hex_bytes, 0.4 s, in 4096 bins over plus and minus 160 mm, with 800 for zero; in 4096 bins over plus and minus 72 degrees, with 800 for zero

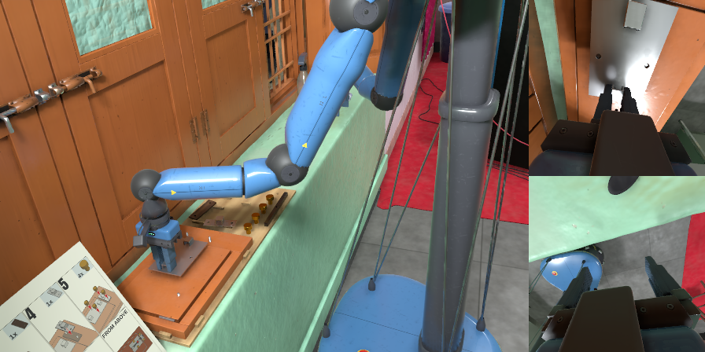R 234 657 1740, 0 100 0, 47 0 88, 94. L -309 724 941, 0 100 0, 92 0 -39, 19. Base. Camera 791, -4 47 88, 100 9 0

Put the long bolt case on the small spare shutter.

800800800800800800000805805899800800800FFF800800800
